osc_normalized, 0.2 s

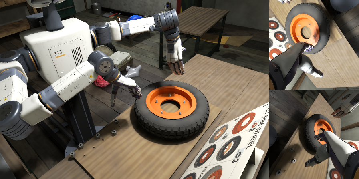R 446 70 172, 10 -15 -98, -2 99 -15, 96, tips 16 -12 123, 21 104 125, 4 106 125, -12 106 122, -28 103 103. L 460 407 225, 4 73 -69, -27 67 69, 96, tips 15 12 123, 21 -105 124, 4 -106 125, -13 -107 121, -28 -104 103. Base. Camera 963 -256 700, -63 47 -62, 64 77 -7

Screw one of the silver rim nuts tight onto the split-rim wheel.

[-0.163, -0.148, 0.016, 0.147, 0.079, 0.042, -1.00, 0.000, 0.000, 0.000, 0.000, 0.000, 0.000, 0.000, 0.000, 0.000, 0.000, 0.000, 0.000, 0.000, 0.000, 0.000, -0.003, -0.001, 0.001, 0.000, 0.000, 0.000, -1.00, 0.000, 0.000, 0.000, 0.000, 0.000, 0.000, 0.000, 0.000, 0.000, 0.000, 0.000, 0.000, 0.000, 0.000, 0.000, 0.000, 0.000, 0.000]
